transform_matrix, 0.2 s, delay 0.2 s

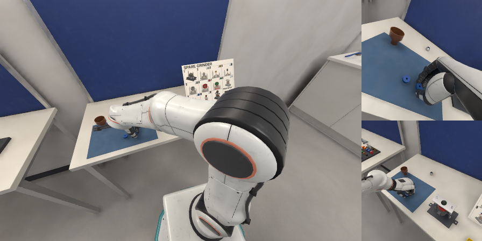R 521 290 24, 0 0 -100, 100 0 0, 14, tips 21 49 176, 34 87 178, 9 82 177, -14 61 79, -31 60 72. Camera 19 137 592, 68 -17 -72, -25 -97 0
matrix: 0.000 1.000 0.001 0.521 1.000 0.000 -0.001 0.290 -0.001 0.001 -1.000 0.024; gripper: 0.014; thumb: 0.021 0.049 0.176; index: 0.034 0.087 0.178; middle: 0.009 0.082 0.177; ring: -0.014 0.061 0.079; little: -0.031 0.060 0.072

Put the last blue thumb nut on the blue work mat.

matrix: 0.000 1.000 -0.002 0.520 1.000 0.000 -0.002 0.289 -0.002 -0.002 -1.000 0.023; gripper: 0.015; thumb: 0.021 0.048 0.176; index: 0.035 0.087 0.178; middle: 0.009 0.083 0.177; ring: -0.015 0.061 0.079
